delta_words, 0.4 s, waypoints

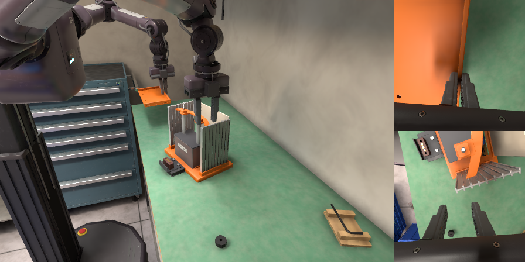R 26 280 614, 0 100 -1, 93 0 37, 36. L -158 368 1121, 4 100 1, 94 -5 33, 5. Base. Camera 1329, 0 46 89, 100 0 0

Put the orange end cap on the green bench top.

R left 14 up 38 away 102 ccw 10 L left 20 down 90 away 30 cw 1 close 5 B500500500
